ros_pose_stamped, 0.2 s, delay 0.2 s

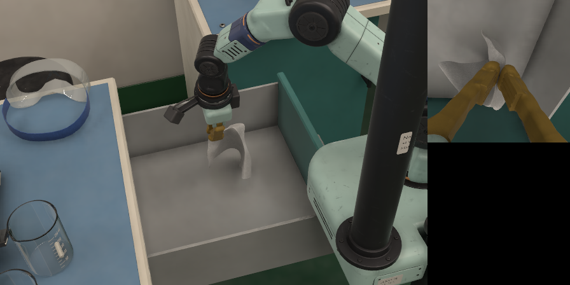R 318 277 141, 23 0 -97, 97 0 23, 1. Camera -449 408 889, 70 -11 -71, -23 -97 -7
pose: {position: {x: 0.3177, y: 0.2773, z: 0.1413}, orientation: {x: 0.704, y: 0.701, z: 0.079, w: 0.081}}
gripper: {position: 0.0010}

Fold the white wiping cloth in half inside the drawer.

pose: {position: {x: 0.3083, y: 0.2821, z: 0.1330}, orientation: {x: 0.708, y: 0.704, z: 0.036, w: 0.035}}
gripper: {position: 0.0037}
